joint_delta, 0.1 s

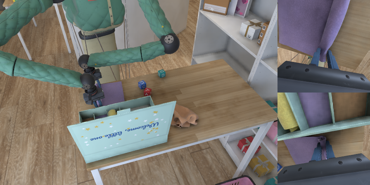R joints 75 54 -114 120 -117 55 82, 564 -216 18, 2 16 -99, -15 -98 -16, 15. L joints 64 5 -109 113 59 -91 106, 382 -175 18, 2 15 -99, -15 -98 -16, 23. Torso joints 835. Base. Camera 1492 -335 962, -67 28 -68, 42 91 -4

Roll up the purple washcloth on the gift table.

R498491501498496507508492 L500506499504498501499493 B500500500
